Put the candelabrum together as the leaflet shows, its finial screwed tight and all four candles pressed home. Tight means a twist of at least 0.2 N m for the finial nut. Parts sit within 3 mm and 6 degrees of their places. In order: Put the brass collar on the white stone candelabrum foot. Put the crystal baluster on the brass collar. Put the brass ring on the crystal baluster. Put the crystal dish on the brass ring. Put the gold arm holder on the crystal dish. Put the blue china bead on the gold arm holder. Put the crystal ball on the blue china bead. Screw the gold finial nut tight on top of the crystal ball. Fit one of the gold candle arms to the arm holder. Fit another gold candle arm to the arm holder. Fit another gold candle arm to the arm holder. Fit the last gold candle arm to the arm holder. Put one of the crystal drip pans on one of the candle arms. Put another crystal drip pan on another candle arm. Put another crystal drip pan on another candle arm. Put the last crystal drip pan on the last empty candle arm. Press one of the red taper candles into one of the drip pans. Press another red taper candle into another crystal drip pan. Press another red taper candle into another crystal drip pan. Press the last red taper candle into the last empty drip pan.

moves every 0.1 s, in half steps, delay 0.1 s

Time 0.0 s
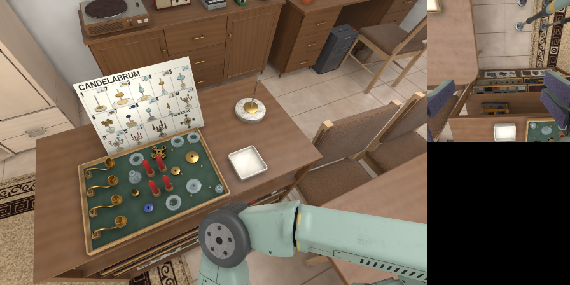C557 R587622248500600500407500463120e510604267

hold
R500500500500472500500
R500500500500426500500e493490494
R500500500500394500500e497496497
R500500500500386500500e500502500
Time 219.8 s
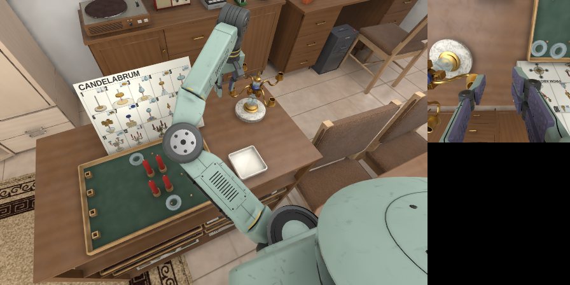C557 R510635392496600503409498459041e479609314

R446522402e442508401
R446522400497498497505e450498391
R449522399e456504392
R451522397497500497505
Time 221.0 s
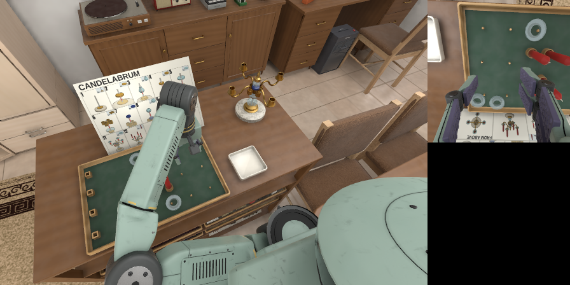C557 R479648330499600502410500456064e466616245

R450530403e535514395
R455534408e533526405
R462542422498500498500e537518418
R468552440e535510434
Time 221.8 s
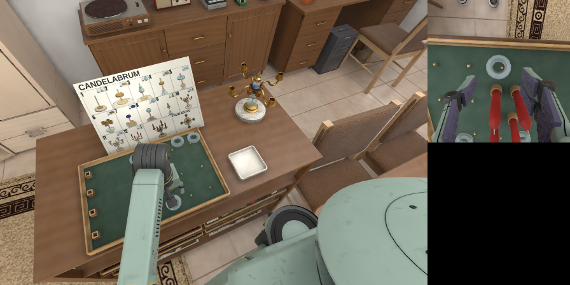C557 R468670307500600500410500456071e475626219

R500528500500500500497
hold
R500500500
hold
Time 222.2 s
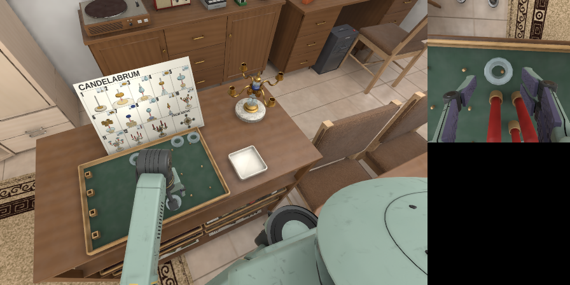C557 R468673307500600500410500456068e475628218

hold
hold
R500524500
R500548500
R500556500
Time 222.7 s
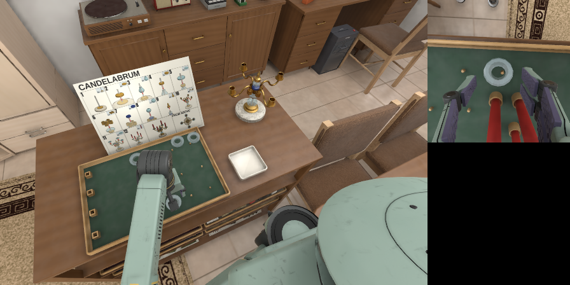C557 R468678307500600500410500456068e475631218

R500546500
R500528500
R500512500
hold
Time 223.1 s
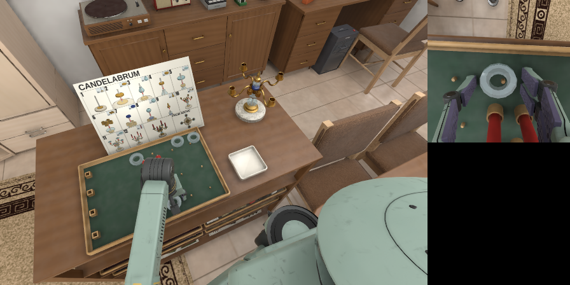C557 R468684307500600500410500456068e474634217

R500500500
R500500500500500500483
hold
hold
hold
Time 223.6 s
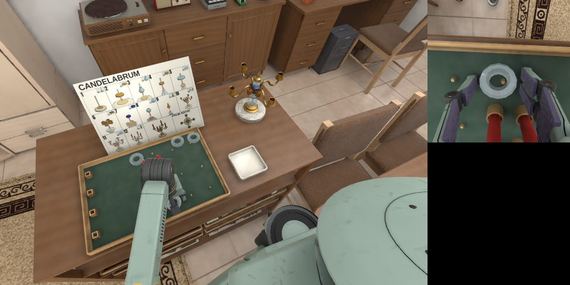C557 R468684307500600500410500456059e474634217

hold
hold
R500500500502500500494
hold
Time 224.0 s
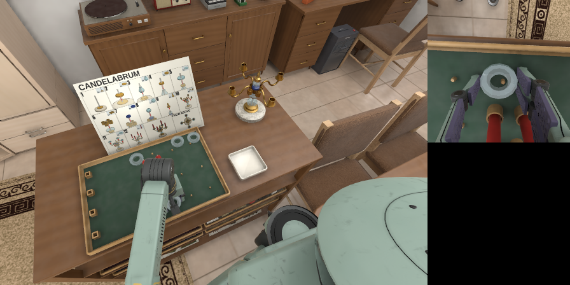C557 R468684307500600500410500456054e474634217

R500490500
R500470500e503476505
R500452500
R502444500
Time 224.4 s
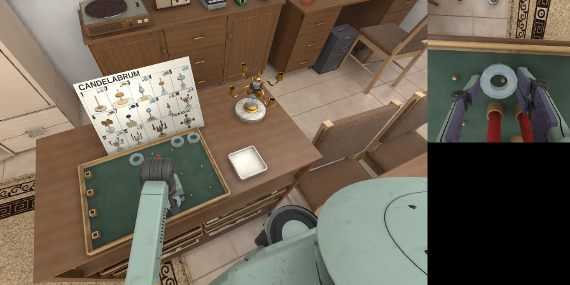C557 R468681307500600500410500456054e475631217

R500454500
R500478500
R500494500
hold
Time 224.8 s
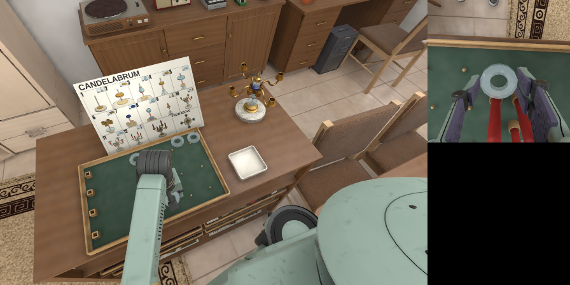C557 R468673307500600501410500456054e475628218

hold
R500474500
R500446502
R503426505
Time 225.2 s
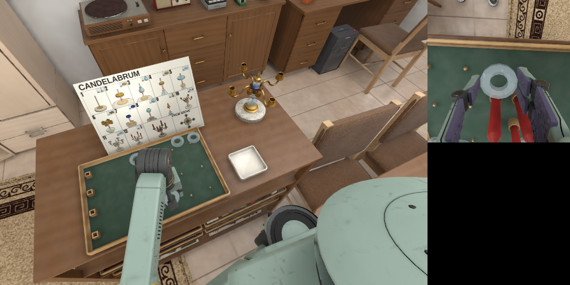C557 R468668307500600501410500456054e476626218

R507422514
R520428539
R535442565e483444566
R547456584e482442582
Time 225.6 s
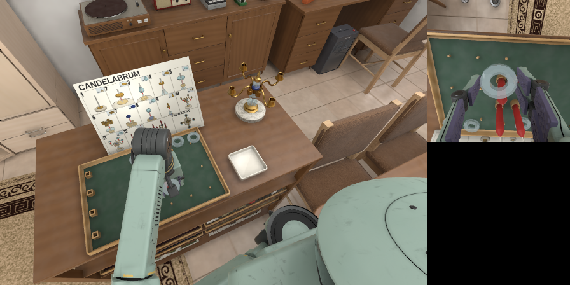C557 R471654314500600500410500456054e474616227

R551462595e477452593
R552470600e466482607
R552474598502500498500e468496608
R554476598e475500613
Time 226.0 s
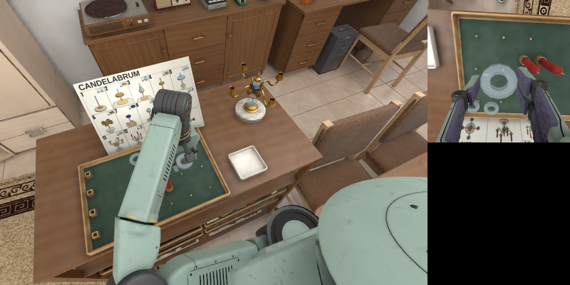C557 R482647335500600500410500456054e468610249

R554476598e485496615
R554476600500500498500e497486614
R552478598e512474603
R554476598502500498500e523470601
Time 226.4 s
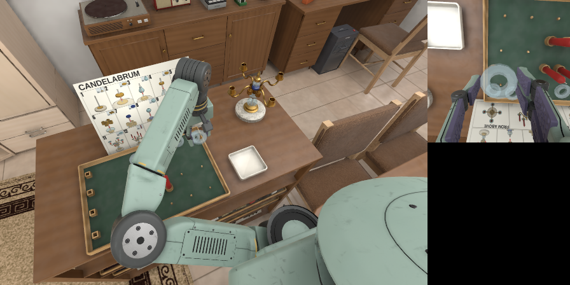C557 R493642355501600500410501456054e467607272

R554476600
R552476600
R553476602
R554476600504500501500e538504607
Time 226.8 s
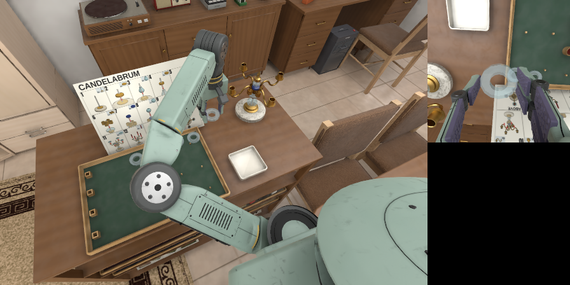C557 R504637376502600500410502456054e474602294

R554478600e542512608
R551482601502500498500e553506602
R550488597
R548496590
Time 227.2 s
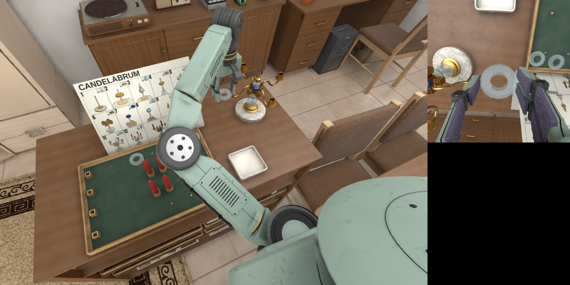C557 R515632397503600500410503456054e485603317

R540506577
R524516550
R509522525
R499524506
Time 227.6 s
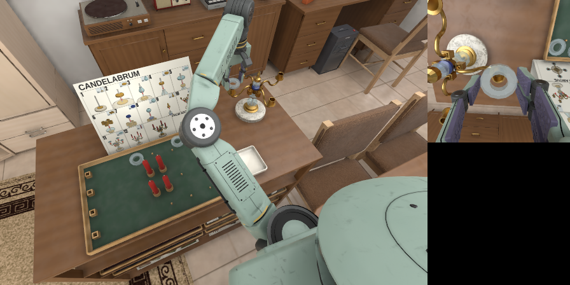C557 R521635408502600501410502456054e493605327

R498522502
R498520500
R498516500
R498510500
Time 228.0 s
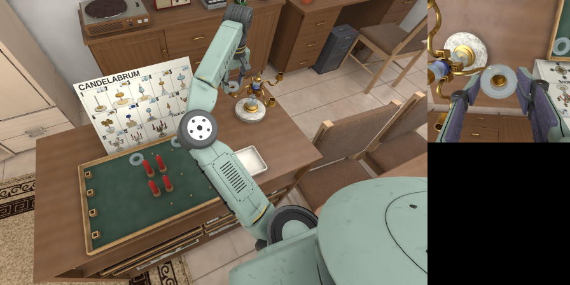C557 R521639408502600501410503456054e491607326

R500504500
hold
hold
R500510500
R500518500
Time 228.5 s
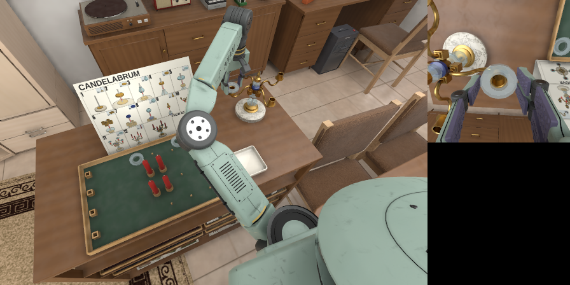C557 R521640408502600501410503456054e491607326

R500522500
R500518500
R500510500
R500504500502500500515
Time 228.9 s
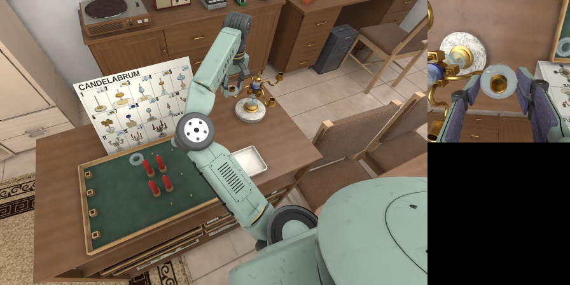C557 R521644408502600501410503456054e489609326

R500502500502500500514
R500500500
hold
hold
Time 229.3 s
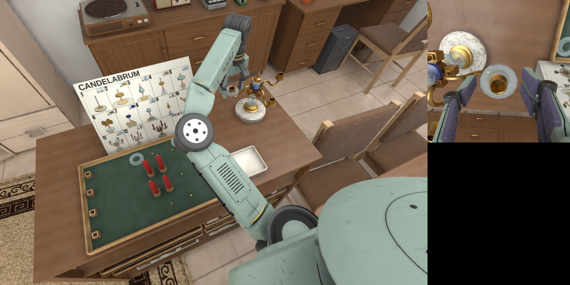C557 R521644408502600502410503456068e489609326

hold
R500476500
R497454497500498500500
R482450490500496500500
R462466477498492500500
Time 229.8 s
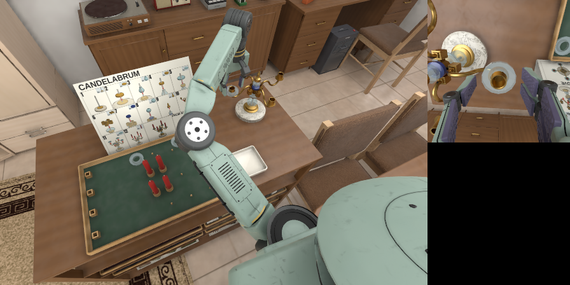C557 R521638408502600502411503455068e491606325

R434488463498486500500
R417504451500482500500
R406516444500478500500
R404522444500476502500
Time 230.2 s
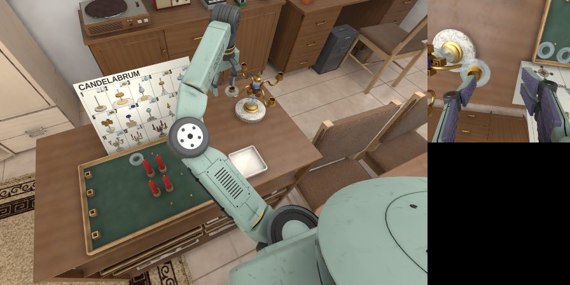C557 R507636399502600502416503446068e481606314

R405528446498474502500e456506431
R409528447498472500500e462506432
R408528445498470500500
R406530444498468500500
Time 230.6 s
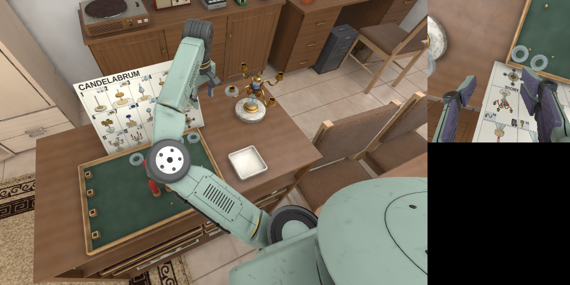C557 R488642388501600502428502431068e473607299

R405530446498468502500
R405530446498468502500
R406530444498468502500
R408530445500468500500
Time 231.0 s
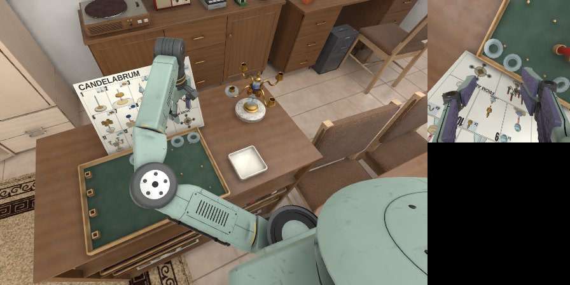C557 R468648376500600501446501416068e467611287

R408530445500470500500
R406530444498470502500
R407532447498472502500
R407534447500474500500
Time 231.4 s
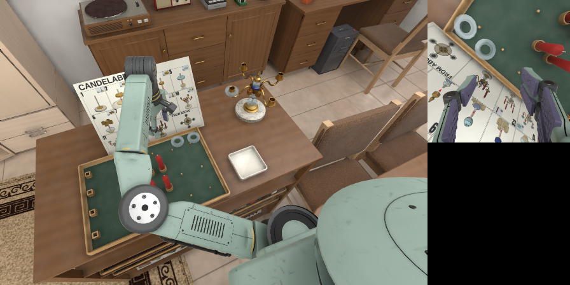C557 R449654365500600501465501406068e464614277

R411538448500476500500e492514463
R415542448498478502500
R428548457498484502500
R447554470500488502500
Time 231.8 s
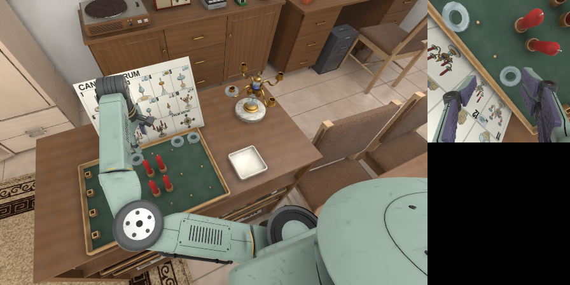C557 R431663354500600500481500402068e462618270

R471554483
R491544496
R500526500500500500500
hold
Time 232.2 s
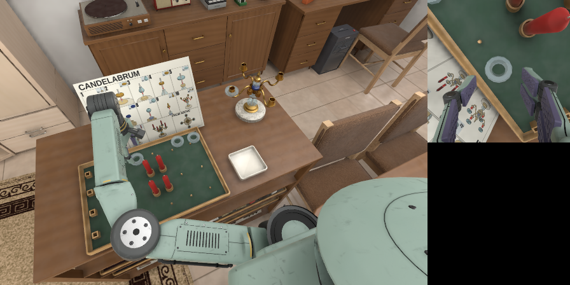C557 R426673351500600500485500401068e461623268

hold
hold
hold
R500524500
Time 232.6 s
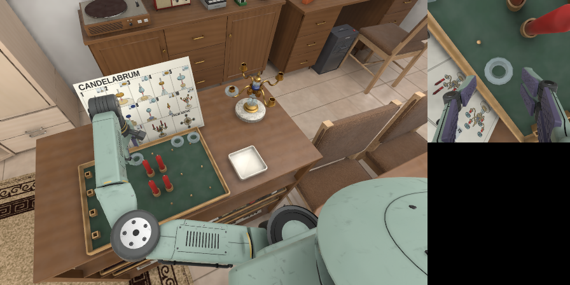C557 R426673351500600500485500401068e461623268

R500548500
R500556500
R500544500
R500526498
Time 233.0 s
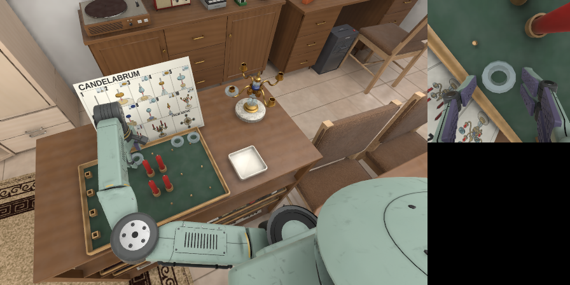C557 R426683351500600500485500401068e460627267

R500512500
hold
hold
R500500500500500500483
hold
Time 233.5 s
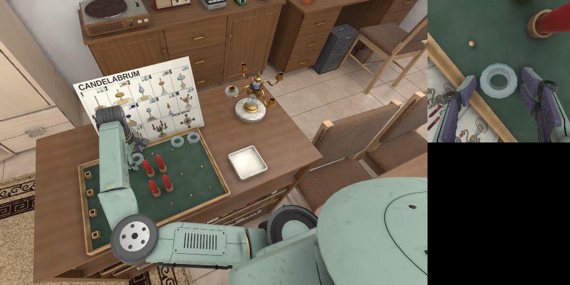C557 R426684351500600500485500401068e459628267

hold
hold
hold
R500500500500500500494
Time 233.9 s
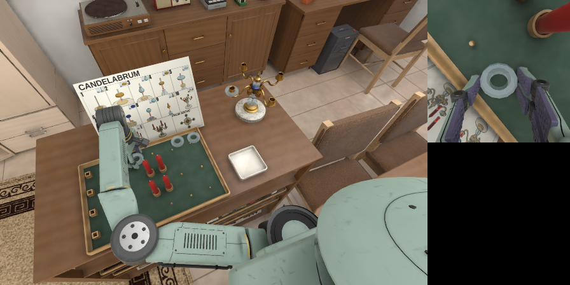C557 R426684351500600500485500401055e459628267

R500496500
R500480500
R500460500
R500446500
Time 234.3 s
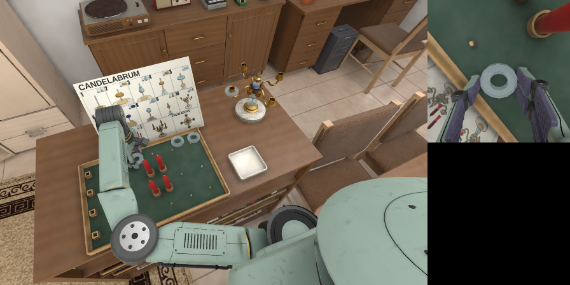C557 R425682351500600500485500401054e460626267

R500446500
R500464500
hold
hold
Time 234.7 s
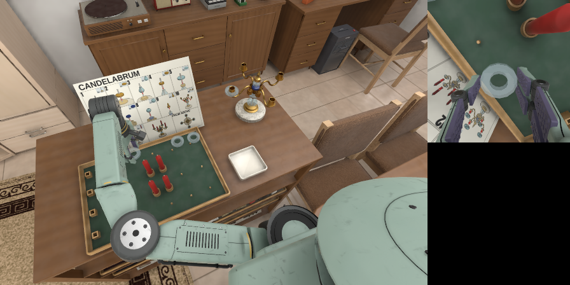C557 R426673351500600500485500401054e461623268

R500500500
hold
R500500498 B501500500
R501500494 B503500500
R505500489 B505500500
R505500485 B507500500
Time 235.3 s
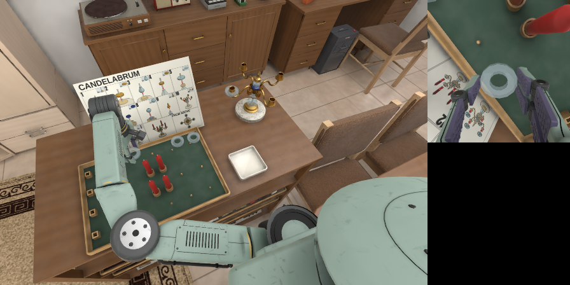C557 R426673351500600500485500401054e460623268

R506500483 B509500500
R507500479 B511500500
R508500475 B514500501
R510500474 B515500501
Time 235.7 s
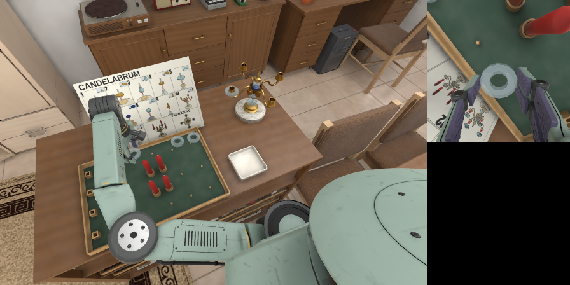C557 R426673350500600500485500401054e459622267

R510500474 B515500500
R510500472 B516500500
R511498470 B516500500
R509500469 B517500500
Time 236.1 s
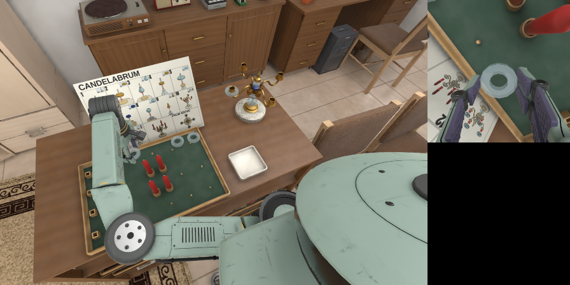C557 R425673351500600500485500401054e458622267

R511500470 B517500500
R511500470 B516500501
R510500472 B515500501
R508500475 B514500500
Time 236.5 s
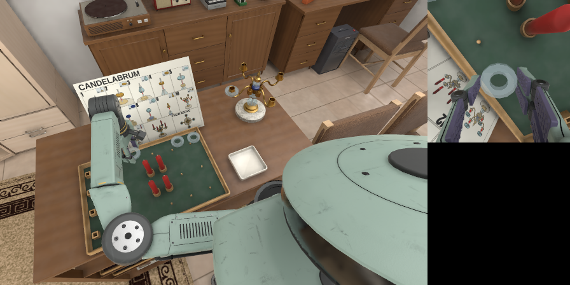C557 R425673351500600500486500401054e457622266

R507498477 B513500500
R507500479 B511500500
R506500483 B509500500
R505500487 B507500500
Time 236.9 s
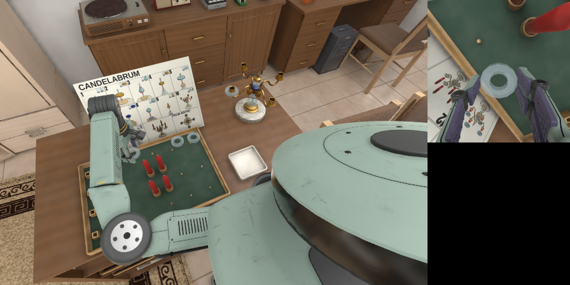C557 R425673351500600500486500401054e457622266

R504500491 B505500500
R501500494 B503500500
hold
hold
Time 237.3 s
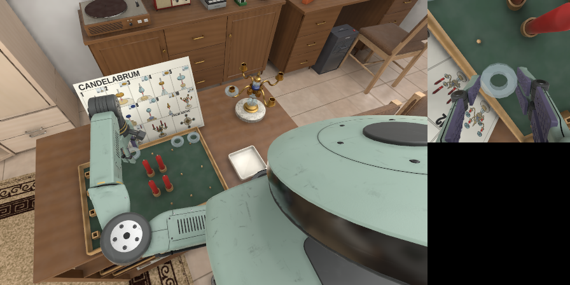C557 R425673351500600500486500401054e457622267

hold
R513480505
R532458511
R560446524
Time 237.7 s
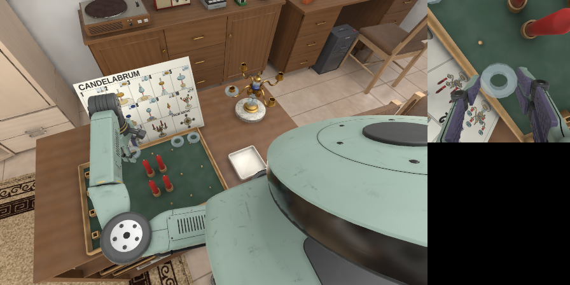C557 R428669352500600500486500401054e457620267

R581448532
R594456537
R600462539
R604466539e499484533
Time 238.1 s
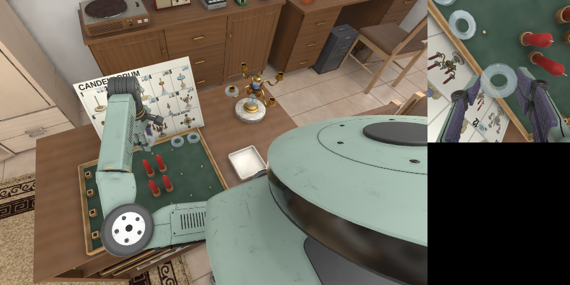C557 R446660359499600500486500401054e459613271

R604468541e493496541
R604470541500500500500e496490546
R602472541e500480553
R604472539e495494560
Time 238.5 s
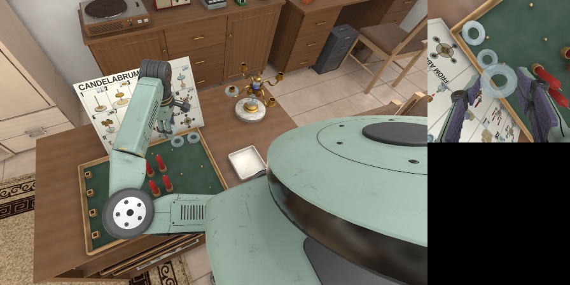C557 R468653368499600500486500401054e458610280

R604470539e496496567
R604470539e506480567
R602470539e518464567
R606470540e517476580
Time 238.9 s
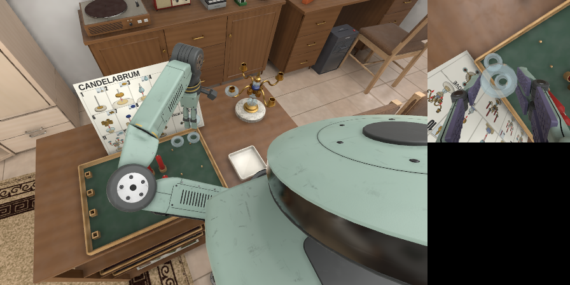C557 R489647376499600500486500401054e459606294

R604472541500500500500e514490587
R604470541e521488591
R602470541e524494595
R602470539e533490591
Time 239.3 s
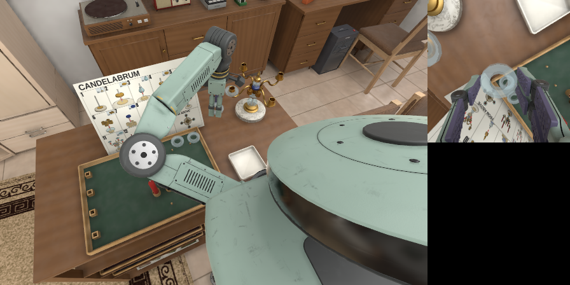C557 R510641385498600499486499401054e463603312

R604472541e540492597
R604472541500500500500e547494594
R603472543
R602472547e564490590
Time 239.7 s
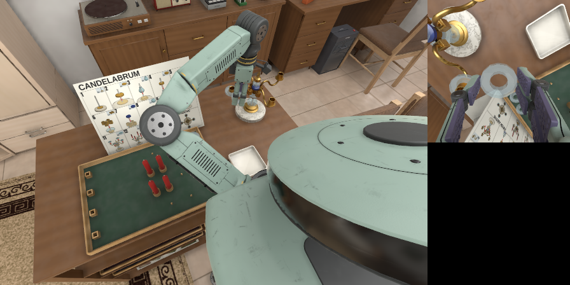C557 R532635393498600499486499401054e473601332

R600474549e570498591
R597478554e576496584
R595480560
R589484569502500500500
